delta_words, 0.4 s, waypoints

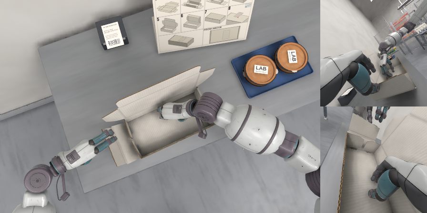R 55 1056 149, 2 100 1, -99 2 16, 31, tips 19 30 154, 30 80 154, 6 83 154. L -197 923 33, 52 76 39, -61 65 -45, 42, tips 22 -27 153, 30 -90 155, 6 -90 155. Base. Camera 1079, 0 98 18, 100 0 0

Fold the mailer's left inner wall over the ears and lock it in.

R down 16 tipleft 1 close 2t502503500i500503500m500500500 L down 3 away 3 tipaway 0 open 1t500501499i500499500m500500499 B500500500
